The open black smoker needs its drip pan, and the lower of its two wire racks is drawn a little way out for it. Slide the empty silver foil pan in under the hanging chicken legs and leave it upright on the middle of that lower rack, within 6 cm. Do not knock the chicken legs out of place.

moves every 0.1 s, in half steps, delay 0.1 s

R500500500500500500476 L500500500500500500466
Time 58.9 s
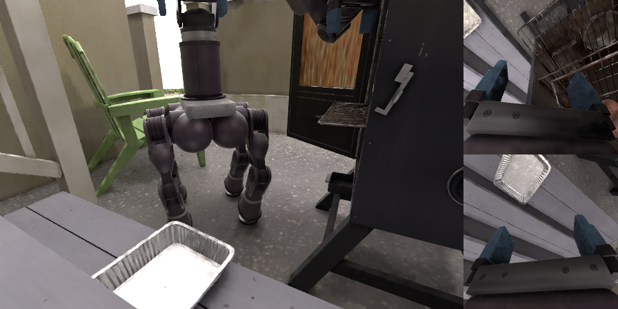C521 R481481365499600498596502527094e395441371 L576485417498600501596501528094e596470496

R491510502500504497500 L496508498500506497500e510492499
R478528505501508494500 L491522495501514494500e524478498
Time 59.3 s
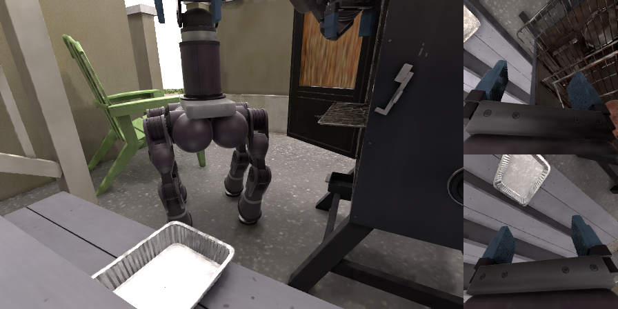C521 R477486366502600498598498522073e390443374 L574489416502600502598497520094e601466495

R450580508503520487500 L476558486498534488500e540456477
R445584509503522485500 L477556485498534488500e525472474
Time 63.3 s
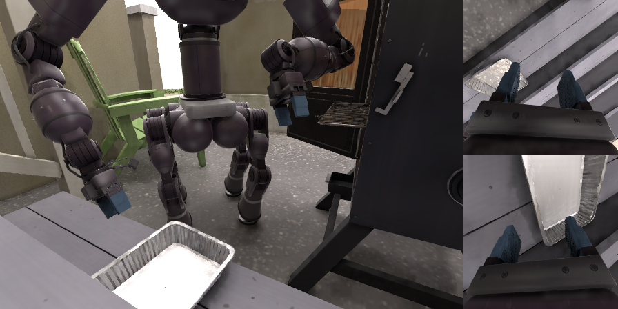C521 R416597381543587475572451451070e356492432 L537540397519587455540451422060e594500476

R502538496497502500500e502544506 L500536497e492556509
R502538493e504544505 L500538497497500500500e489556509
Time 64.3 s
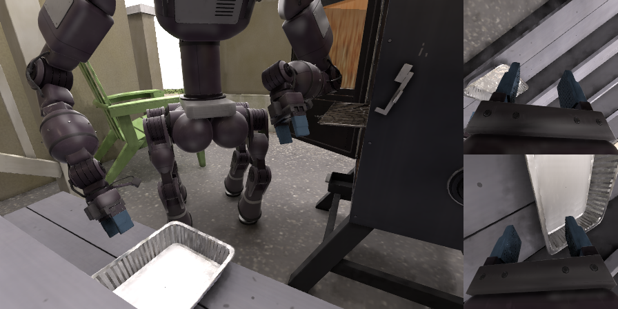C521 R417608377544586472571448452070e358507435 L538551395520586453540449424060e589519481

hold
R507520496
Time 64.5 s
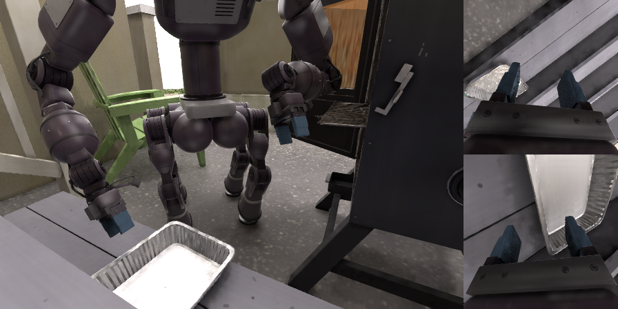C521 R418608377544586472571448452070e358507435 L538551395520586453540449424060e589519481

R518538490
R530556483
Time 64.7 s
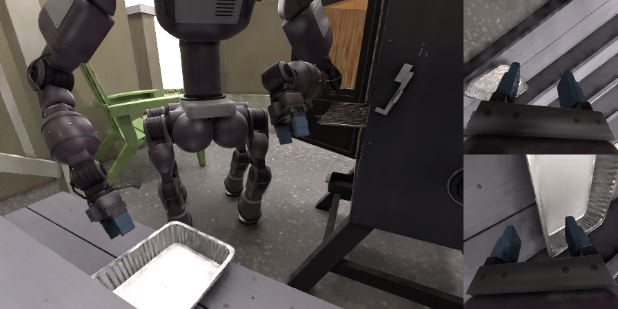C521 R419612376544586472571448452070e360510433 L538551395520586453540449424060e589519481

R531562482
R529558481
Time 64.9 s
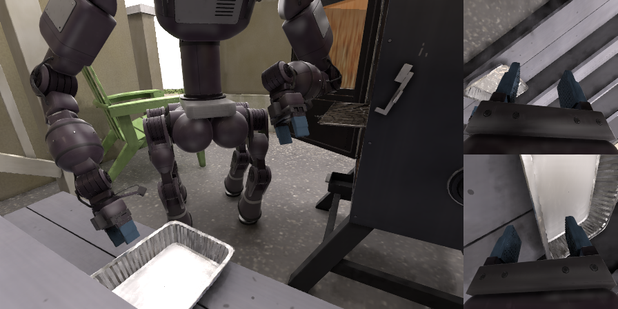C521 R423618374544586472571448452070e365514429 L538551395520586453540449424060e589519481

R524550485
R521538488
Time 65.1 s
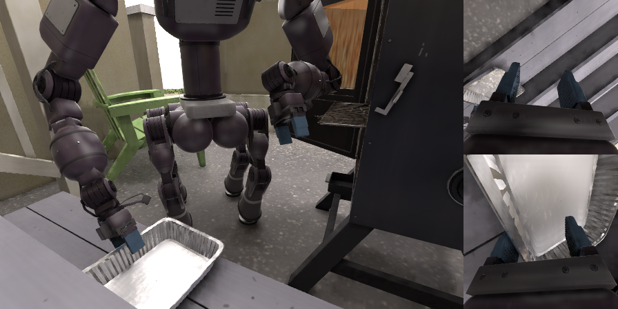C521 R425624372544586472571448452070e369516424 L538551395520586453540449424060e589519481

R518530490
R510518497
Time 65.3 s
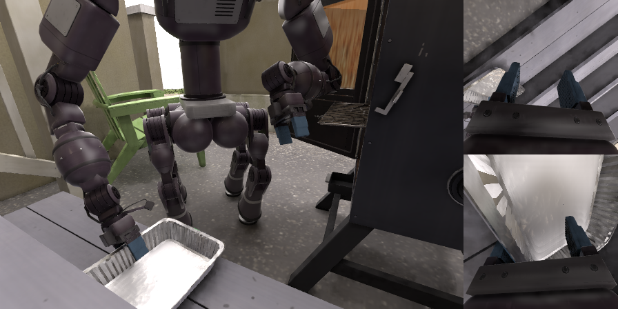C521 R427627371544586472571448452070e372518421 L538551395520586453540449424060e589519481

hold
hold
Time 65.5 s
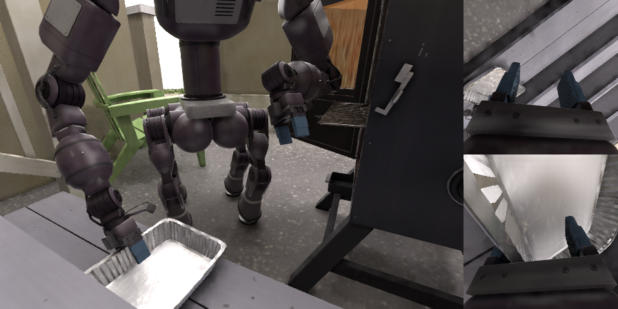C521 R428628371544586472571448452070e373519421 L538551395520586453540449424060e589519481

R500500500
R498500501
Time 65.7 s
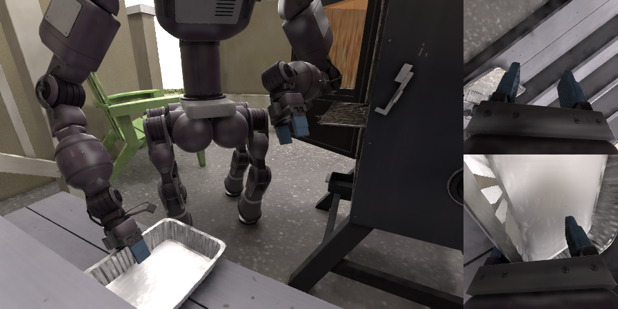C521 R428628371544586472571448452070e373519421 L538551395520586453540449424060e589519481

R486500509500502500500
R471500519
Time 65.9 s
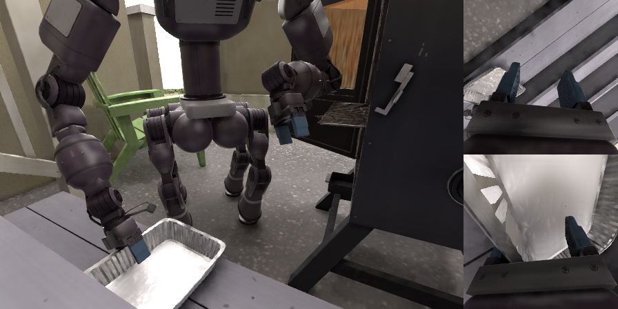C521 R427628372543586472571448452070e372518421 L538551395520586453540449424060e589519481

R465500524
R469500518497500500500
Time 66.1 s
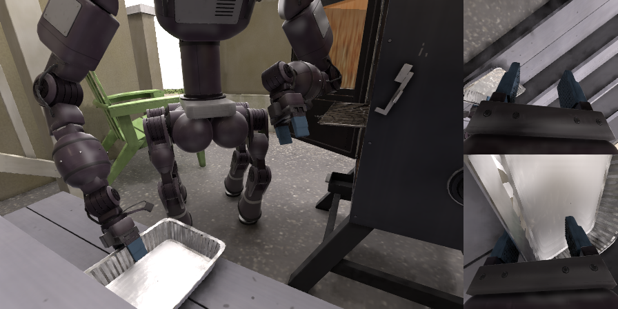C521 R423628374543586472571449452070e370516421 L538551395520586453540449424060e589519481

R481500511
hold
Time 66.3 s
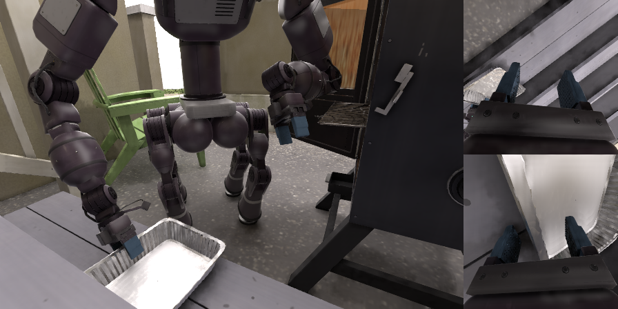C521 R421628376543585471571448452070e368515420 L538551395520586453540449424060e589519481

R500500500
hold
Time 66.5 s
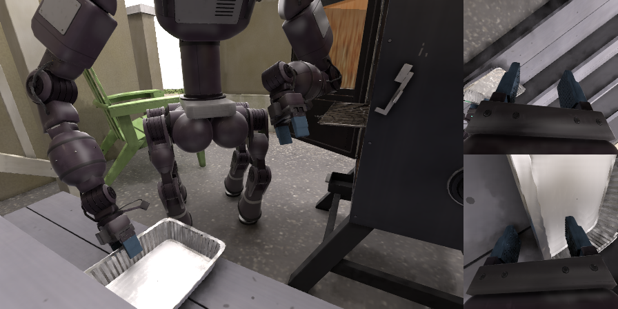C521 R421628376543585471571448452070e368515420 L538551395520586453540449424060e589519481

R500500500500500500460
R500500500500500500460
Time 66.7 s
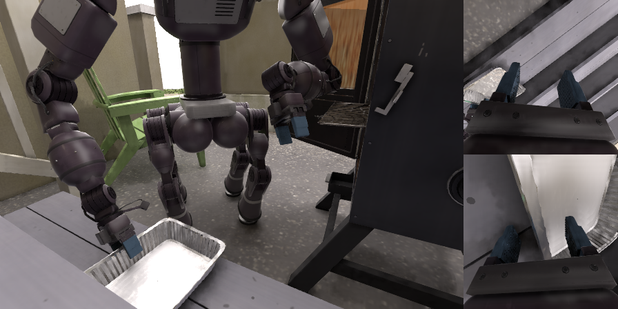C521 R421628376543585471571448452070e368515420 L538551395520586453540449424060e589519481

R500500500500500500460
hold
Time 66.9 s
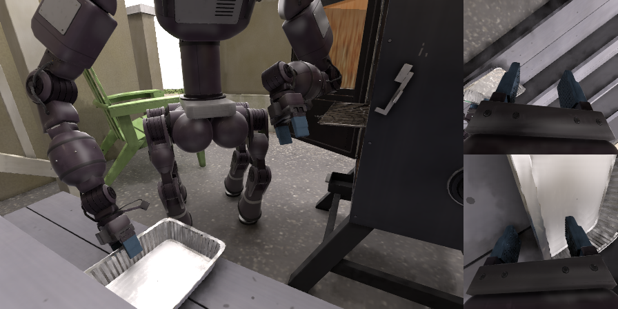C521 R420628376543585471571448452060e368515420 L538551395520586453540449424060e589519481

R500500500500500500460
R500500500500500500460
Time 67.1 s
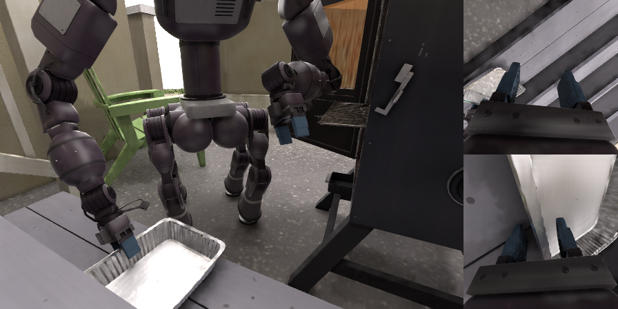C521 R421628376543585471571448452032e368515420 L538551395520586453540449424060e589519481

R500500500500500500468
hold
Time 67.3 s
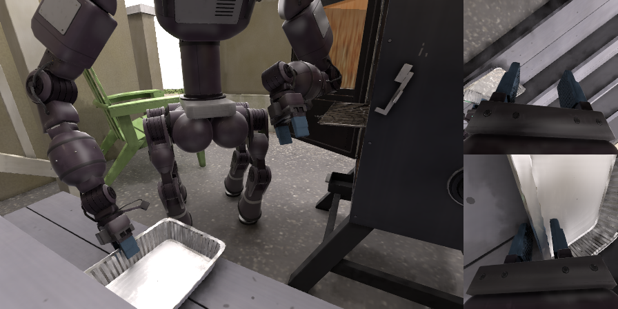C521 R420628376543585471571448452030e368515420 L538551395520586453540449424060e589519481

hold
hold
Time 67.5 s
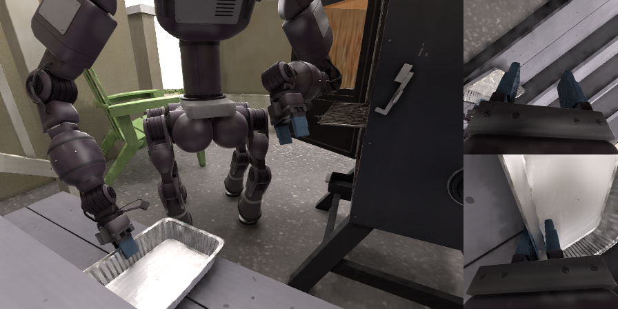C521 R421627376543585471571448452013e368515420 L538551395520586453540449424060e589519481

R501498502
R505482506
